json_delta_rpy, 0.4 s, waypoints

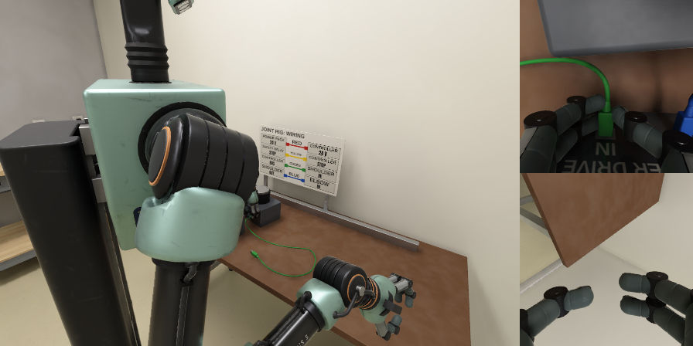R 472 -308 237, 78 -14 -61, 62 26 74, 22, tips 0 -20 130, 12 19 131, -12 20 131. L 476 442 57, 5 1 -100, -22 98 0, 7, tips 0 13 144, 12 -9 146, -12 -13 147. Base. Camera 0 -498 717, 45 81 -38, 88 -48 2

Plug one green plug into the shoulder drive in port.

{"right": {"position": {"x": -0.7, "y": -0.3, "z": 0.1}, "rotation": {"roll": 0.1, "pitch": 0.0, "yaw": 0.0}, "thumb": {"thumb_x": 0.0, "thumb_y": -0.4, "thumb_z": -0.8}, "index": {"index_x": 0.0, "index_y": 0.1, "index_z": -0.7}, "middle": {"middle_x": 0.0, "middle_y": -0.3, "middle_z": -0.1}}, "left": {"position": {"x": 0.7, "y": -0.4, "z": 0.9}, "rotation": {"roll": 0.0, "pitch": 0.1, "yaw": 0.0}, "grip": 0.18, "thumb": {"thumb_x": 0.0, "thumb_y": 8.0, "thumb_z": 0.9}, "index": {"index_x": 0.0, "index_y": -11.7, "index_z": 0.8}, "middle": {"middle_x": 0.0, "middle_y": -7.2, "middle_z": -0.2}}, "base": {"forward": -0.3, "left": -0.1, "turn_left": 0.0}}
